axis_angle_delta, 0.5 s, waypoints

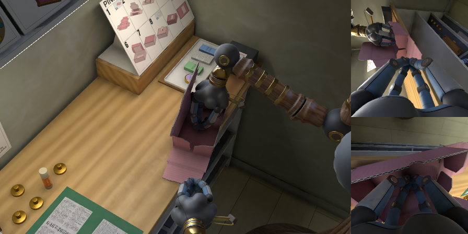R 557 -132 823, 7 32 -95, 63 72 29, 2, tips 0 -7 178, 7 2 177, 3 14 182, -7 5 180. L 444 116 855, 45 -81 -37, -74 -11 -66, 0, tips 0 10 179, 9 0 180, 0 -9 180, -9 0 180. Base. Camera 171 737 1983, 32 -56 -77, -85 -53 4

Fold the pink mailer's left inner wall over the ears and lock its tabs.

right position: 0.2 -0.1 -1.3; rotation: 0.77 0.39 0.50 0.8; gripper: 0.0; thumb: 0.0 2.3 -1.5; index: -3.1 -0.3 -2.3; middle: -0.3 -4.1 -2.9; ring: 3.4 -0.5 -2.8
left position: -0.6 1.0 -1.0; rotation: -0.86 -0.44 0.26 3.3; thumb: 0.0 -2.4 -1.7; index: -3.7 0.0 -2.8; middle: 0.0 3.7 -2.8; ring: 3.7 0.0 -2.8
base: 0.0 0.0 0.0
